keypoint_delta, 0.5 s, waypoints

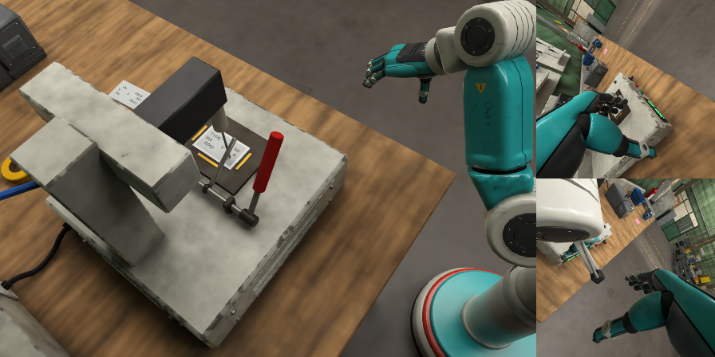R 264 336 419, 0 100 0, -79 0 62, 63, tips 10 -8 81, 14 69 82, 3 70 83, -8 70 80, -19 69 68. L 143 446 392, -1 100 4, 81 3 -59, 60, tips 10 4 82, 14 -65 83, 3 -66 83, -8 -66 80, -19 -67 69. Camera 715, -7 87 50, 100 8 0

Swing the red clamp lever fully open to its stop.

R500499499500501500500501500 L465500432454500581492482527t501474499i500514500m500509500r500503500l500503501
